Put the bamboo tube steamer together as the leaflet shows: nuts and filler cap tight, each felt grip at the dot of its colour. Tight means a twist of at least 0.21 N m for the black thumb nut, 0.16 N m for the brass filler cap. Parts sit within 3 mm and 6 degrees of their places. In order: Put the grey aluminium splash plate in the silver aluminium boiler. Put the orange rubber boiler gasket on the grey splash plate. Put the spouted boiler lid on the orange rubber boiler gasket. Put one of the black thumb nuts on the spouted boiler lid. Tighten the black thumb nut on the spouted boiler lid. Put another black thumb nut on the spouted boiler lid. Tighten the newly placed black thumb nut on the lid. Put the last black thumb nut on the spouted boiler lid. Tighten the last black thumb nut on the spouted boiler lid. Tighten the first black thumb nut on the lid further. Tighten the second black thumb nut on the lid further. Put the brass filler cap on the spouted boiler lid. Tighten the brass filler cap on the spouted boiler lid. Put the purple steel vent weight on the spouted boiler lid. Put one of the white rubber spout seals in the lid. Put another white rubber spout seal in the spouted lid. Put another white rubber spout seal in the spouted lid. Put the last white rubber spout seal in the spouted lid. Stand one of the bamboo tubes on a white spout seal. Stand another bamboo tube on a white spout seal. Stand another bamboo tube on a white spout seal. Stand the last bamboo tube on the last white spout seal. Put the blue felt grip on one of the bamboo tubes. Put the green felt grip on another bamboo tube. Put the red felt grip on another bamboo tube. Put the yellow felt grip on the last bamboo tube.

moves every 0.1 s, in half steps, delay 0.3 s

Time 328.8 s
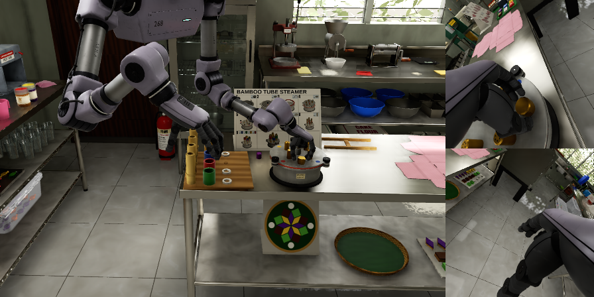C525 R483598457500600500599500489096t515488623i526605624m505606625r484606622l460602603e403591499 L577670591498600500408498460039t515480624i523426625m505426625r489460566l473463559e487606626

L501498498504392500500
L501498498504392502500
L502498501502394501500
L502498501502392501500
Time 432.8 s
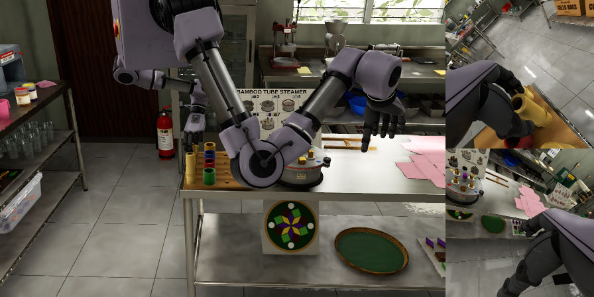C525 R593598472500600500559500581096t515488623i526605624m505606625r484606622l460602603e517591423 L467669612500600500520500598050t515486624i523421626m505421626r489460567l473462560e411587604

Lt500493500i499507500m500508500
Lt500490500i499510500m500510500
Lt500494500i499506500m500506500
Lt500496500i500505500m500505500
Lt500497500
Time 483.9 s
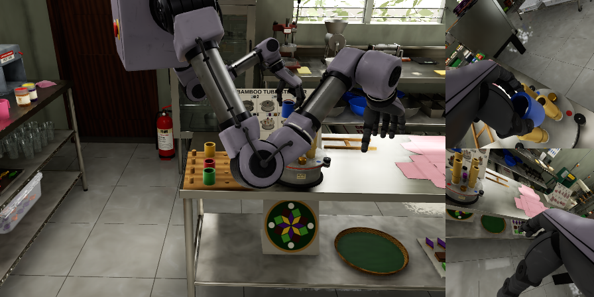C525 R593598472500600500559500580096t515488623i526605624m505606625r484606622l460602603e517591423 L569620607500600500409500541043t515483624i523425625m505424625r488457556l472460551e481596583

L557532482t501488498i500507499
L530548491t501487498m500506498
L511548497503498499500
L502532501
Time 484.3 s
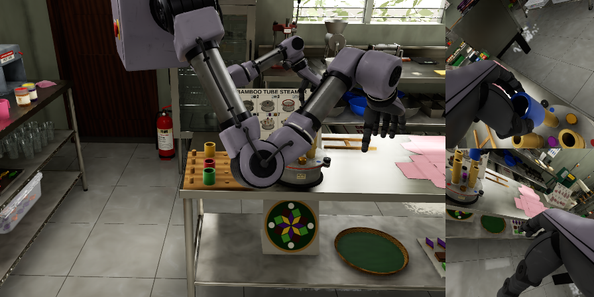C525 R593598472500600500559500580096t515488623i526605624m505606625r484606622l460602603e517591423 L585620602499600499407500537043t515483624i523425625m505424625r488457556l472460551e494590578

hold
hold
Lt501486498
hold
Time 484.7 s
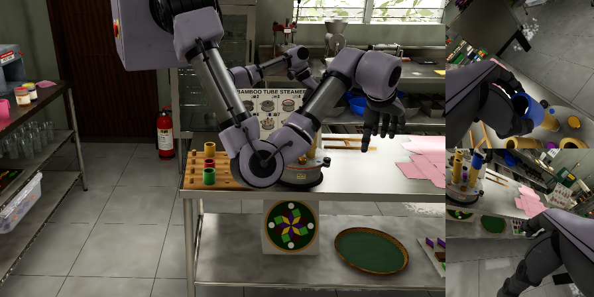C525 R593598472500600500559500581096t515488623i526605624m505606625r484606622l460602603e517591423 L588627601499600500407499537043t515483624i523426625m505424625r488457556l472460551e496589576

L501502498
L501504498
L501508498
L500510500
L500512500
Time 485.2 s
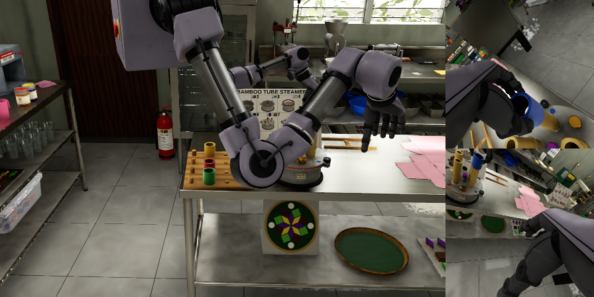C525 R593598472500600500559500581096t515488623i526605624m505606625r484606622l460602603e517591423 L588628601500600500407499537043t515483624i523425625m505424625r488457556l472460551e496589576

L500512500
L500510500
L500508500
L500510500
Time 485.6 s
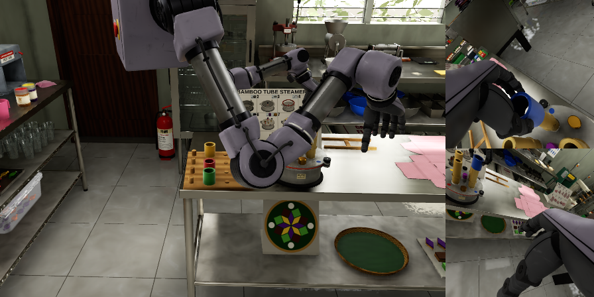C525 R593598472500600500559500581096t515488623i526605624m505606625r484606622l460602603e517591423 L588630601499600500407499537043t515483624i523425625m505424625r488457556l472460551e496589576

L498510499
L498508499
hold
hold
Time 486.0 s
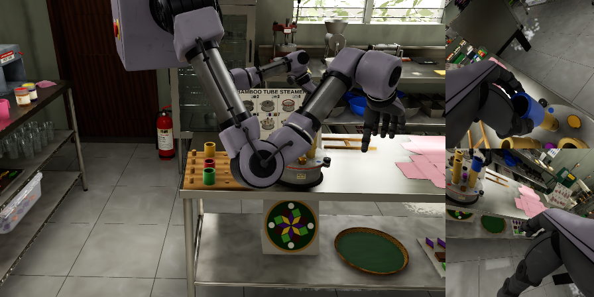C525 R593598472500600500559500581096t515488623i526605624m505606625r484606622l460602603e517591423 L588632601499600500407499537043t515483624i523425625m505424625r488457556l472460551e496589576

hold
hold
hold
L501498498
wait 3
L500524500
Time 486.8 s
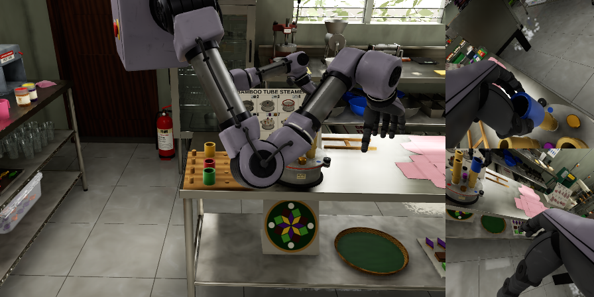C525 R593598472500600500559500581096t515488623i526605624m505606625r484606622l460602603e517591423 L588632600499600500407499537043t515483624i523425625m505424625r488457556l472460551e495589576

L500546500
L499560502
L501556503
L502548501
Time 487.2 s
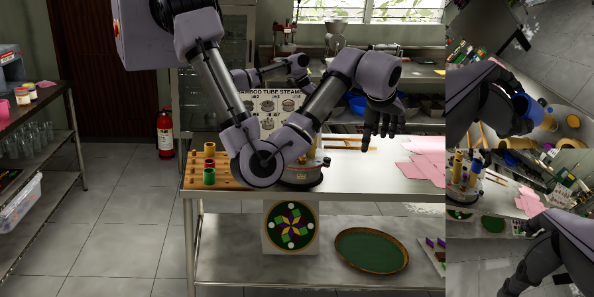C525 R593598472500600500559500581096t515488623i526605624m505606625r484606622l460602603e517591423 L588635600499600500407499537043t515483624i523425625m505424625r488457556l472460551e495589575

L502540501
L502532501
L502524501
L500514500
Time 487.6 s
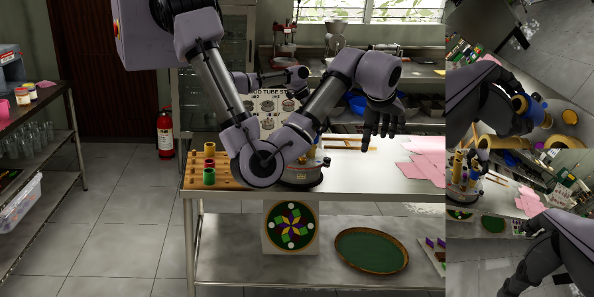C525 R593598472500600500559500581096t515488623i526605624m505606625r484606622l460602603e517591423 L588647601499600500407499537043t515483624i523425625m505424625r488457556l472460551e496589576

hold
hold
hold
L501500498t501493499i500504499m500503499
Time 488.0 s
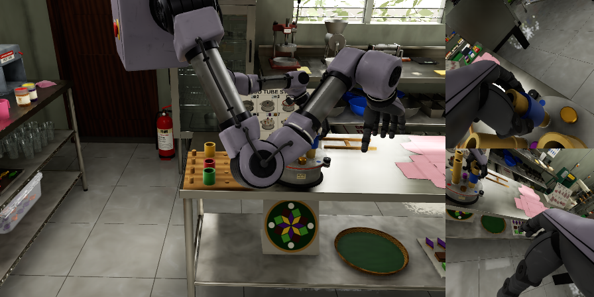C525 R593598472500600500559500581096t515488623i526605624m505606625r484606622l460602603e517591423 L588651601499600500407499537043t515483624i523425625m505424625r488457556l472460551e496588577

Lt501500500i500501500m500501500
Lt500501500i500499500m500499500
L502500501i500499500
Lt499500500i500499500m500498500
Lt500501500i500498500
Lt500505500i501495500m500495500r500500501
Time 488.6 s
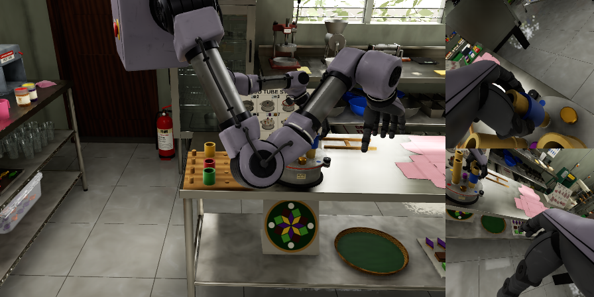C525 R593598472500600500559500581096t515488623i526605624m505606625r484606622l460602603e517591423 L589651601499600500407499537046t515485624i523424625m505423625r488457556l472460551e497588577

Lt500508500i501491500m500492500r500502505l500501504
Lt500506500m500494500r500501505l501502505
Lt500503500r500501505l501502506
Lm500499500r500501505l500501504
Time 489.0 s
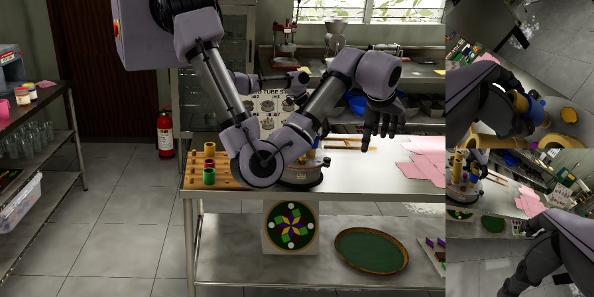C525 R593598472500600500559500581096t515488623i526605624m505606625r484606622l460602603e517591423 L589651601499600500407499537055t515489624i524419625m505418625r488458557l472460552e497588577

Lr500501505l500500503
Ll500500502
L500498500r500500502
L500488500
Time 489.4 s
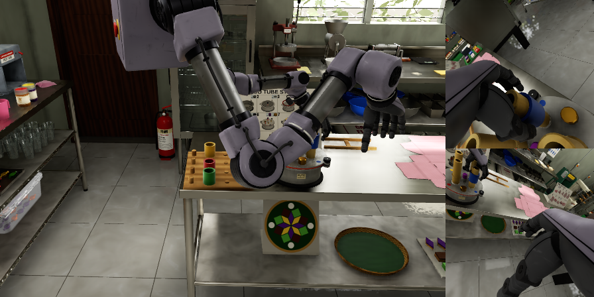C525 R593598472500600500559500581096t515488623i526605624m505606625r484606622l460602603e517591423 L589651601499600500407499537062t515492624i524415625m505415625r489460564l473462558e497588577

L500472500
L500454500
L500438500
L488430496
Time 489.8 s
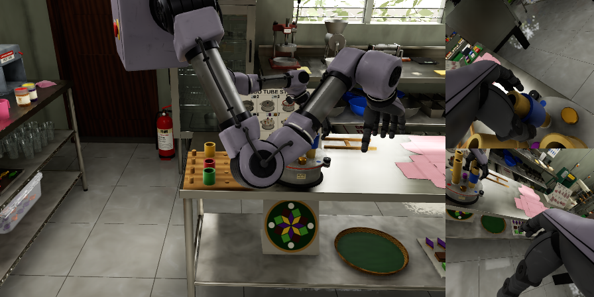C525 R593598472500600500559500581096t515488623i526605624m505606625r484606622l460602603e517591423 L589648601500600500407499536062t515492624i524415625m505415625r489460566l473462559e496589577

L468426488
L441452475
L419488464
L407522458
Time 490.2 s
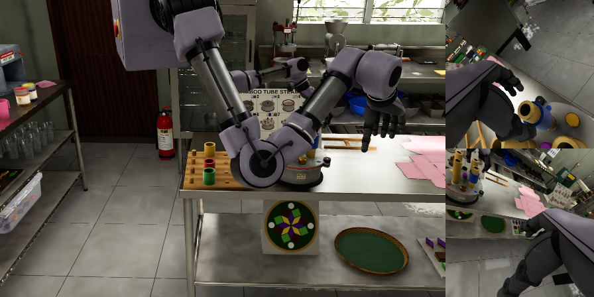C525 R593598472500600500559500581096t515488623i526605624m505606625r484606622l460602603e517591423 L587636600500600501407500536062t515492624i524415625m505415625r489460566l473462559e495590576

L405540457
L410546461
L409550466
L408550472
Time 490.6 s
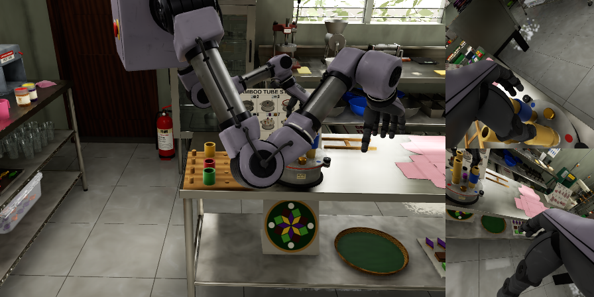C525 R593598472500600500559500581096t515488623i526605624m505606625r484606622l460602603e517591423 L568635592500600501407500536062t515492624i524415625m505415625r489460566l473462559e477600566

L404548477
L401548482498500499500
L400548488
L399548494
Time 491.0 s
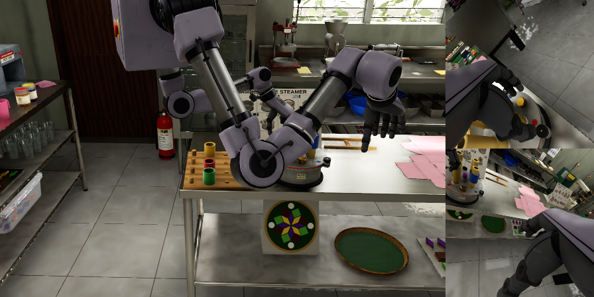C525 R593598472500600500559500581096t515488623i526605624m505606625r484606622l460602603e517591423 L551644586500600501407500536062t515492624i524415625m505415625r489460566l473462559e463604560

L400550501
L404546506
L404544511
L400546513
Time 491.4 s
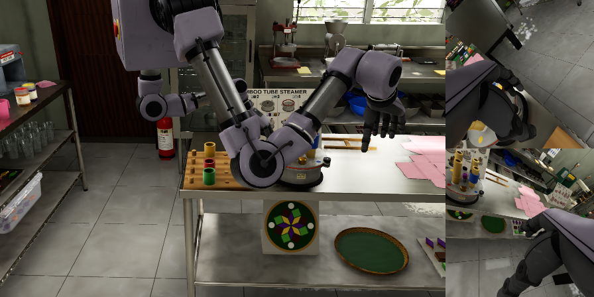C525 R593598472500600500559500581096t515488623i526605624m505606625r484606622l460602603e517591423 L530654584501600500407500536062t515492624i524415625m505415625r489460566l473462559e441606557

L401546516
L404546519
L406546520
L412544521
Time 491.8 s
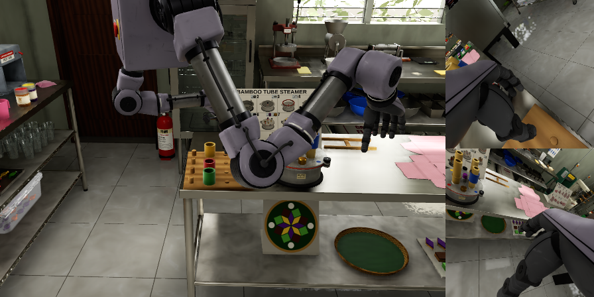C525 R593598472500600500559500581096t515488623i526605624m505606625r484606622l460602603e517591423 L510664586500600500407500536062t515492624i524415625m505415625r489460566l473462559e420602562

L423538518
L449524511
L477510506
hold
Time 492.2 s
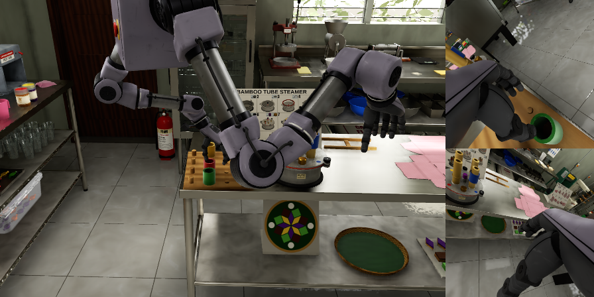C525 R593598472500600500559500581096t515488623i526605624m505606625r484606622l460602603e517591423 L489674590500600500407500536062t515492624i524415625m505415625r489460566l473462559e400592572

hold
L501500498
L501512498
L500532500
